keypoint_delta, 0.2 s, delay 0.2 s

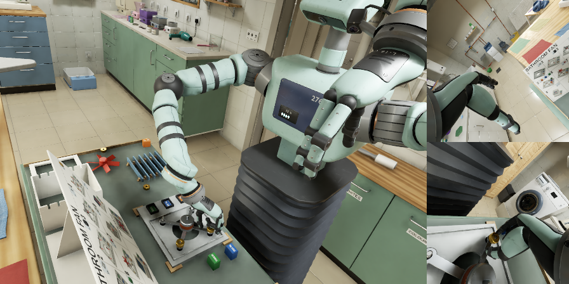R 69 610 558, -1 100 0, 96 1 -27, 20, tips 13 20 105, 12 68 106, 5 37 62. L 149 146 259, 0 100 0, 76 0 65, 81, tips 13 10 103, 18 -89 104, 3 -90 105. Base. Camera 1512, 7 51 86, 99 -14 0

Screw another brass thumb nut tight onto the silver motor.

R503498503503499480496499518t500500500i501490500m500500499 L504498503500500500500499500
